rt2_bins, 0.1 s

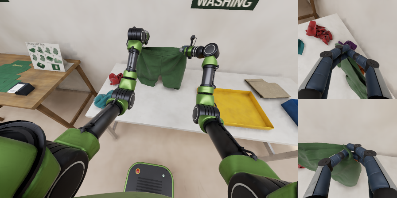R 889 -139 423, 92 19 -33, 23 -97 7, 0, tips 0 -1 143, 12 7 148, -12 12 143. L 889 185 423, 62 32 -72, 70 -65 31, 0, tips 0 8 145, 12 -3 148, -12 -4 147. Base. Head 8 52. Camera 111 10 789, 61 9 -79, 14 -99 0

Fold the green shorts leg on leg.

0 120 128 121 128 129 128 255 128 128 128 128 128 128 128 128 128 120 128 121 128 129 128 255 128 128 128 128 128 128 128 128 128 128 128 128 128 128
